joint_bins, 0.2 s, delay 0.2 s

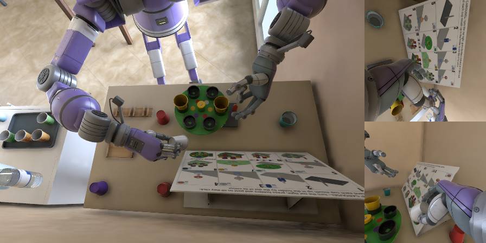R joints 104 44 -61 91 101 -47 7, 606 -52 153, -8 59 -81, 80 52 29, 32, tips 15 22 124, 24 69 125, 6 68 125, -10 41 63. L joints -14 115 49 113 122 -25 124, 572 139 250, 34 -94 0, -47 -17 87, 65, tips 15 -7 124, 23 -87 126, 6 -87 125, -10 -40 66. Torso joints 312. Camera 782 16 721, -39 -4 -92, 20 97 -13

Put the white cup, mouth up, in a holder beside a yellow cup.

110 109 150 114 160 127 106 74 128 128 128 128 128 128 128 128 128 128 128 128 128 128 128 128 128 128 128 173 128 128 128 128 128 128 128 128 128 128 128 128 128
